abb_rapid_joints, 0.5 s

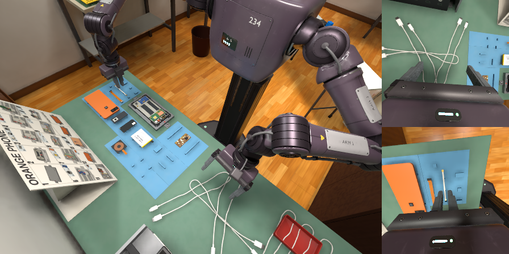R joints 104 81 -122 106 -72 -3 24, 392 -415 52, 0 0 -100, -100 -2 0, 12. L joints 33 62 -32 126 -84 -28 135, 451 222 126, 40 -15 -91, -3 -99 15, 110. Torso joints 742. Base. Camera 676 269 719, -43 -35 -83, -69 72 6
T_ROB_R: MoveAbsJ [103.7,80.5,-121.6,106.4,-71.5,-2.9,23.9], vmax, fine, tool0;
T_ROB_R: g_MoveTo 11.7;
T_ROB_L: MoveAbsJ [33.2,61.6,-31.8,125.8,-84.0,-28.2,134.7], vmax, fine, tool0;
T_ROB_L: g_MoveTo 110.0;
Set_torso [742.2];
Set_base [0.0,0.0,0.0];

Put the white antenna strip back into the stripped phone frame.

T_ROB_R: MoveAbsJ [102.1,80.1,-122.0,104.3,-69.5,-3.2,22.2], vmax, fine, tool0;
Set_base [0.0,-0.1,0.0];
